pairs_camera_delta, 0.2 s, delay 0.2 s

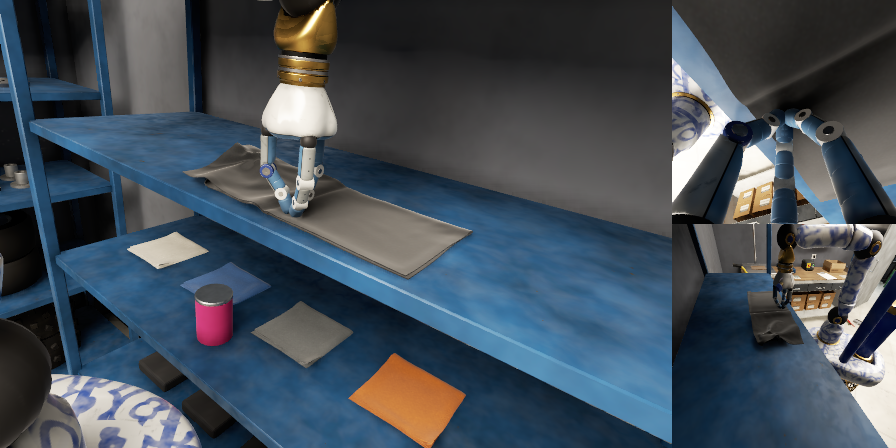R -55 -29 531, -11 92 39, 98 15 -9, 0, tips 0 -6 149, 6 4 149, -6 4 149. Camera 1424, 10 -92 -39

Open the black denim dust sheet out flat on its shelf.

position x=-1 y=+0 z=-1 grip=+29 thumb thumb_x=+0 thumb_y=-20 thumb_z=-2 index index_x=+17 index_y=+9 index_z=-3 middle middle_x=-17 middle_y=+10 middle_z=-3
